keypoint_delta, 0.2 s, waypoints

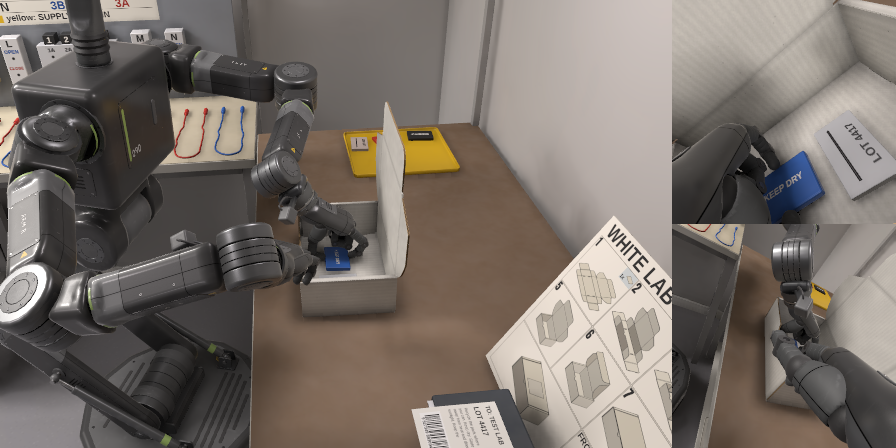R -106 599 699, -6 98 17, 29 -14 95, 0, tips 65 95 80, 23 80 105, 5 84 111, -13 78 106, -32 69 91. L -8 716 941, 2 100 0, -100 2 -7, 28, tips 16 -18 107, 16 -75 107, 7 -45 62, -10 -43 56, -22 -42 51. Base. Camera 720, -1 56 83, 100 1 0

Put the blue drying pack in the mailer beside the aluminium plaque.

R501501500499499499499499499t500500500i500501500m500500499r499501500l500500500 L500502500514499502484500500t500498500i501502500m500500500r500500500l501500501 B500500500
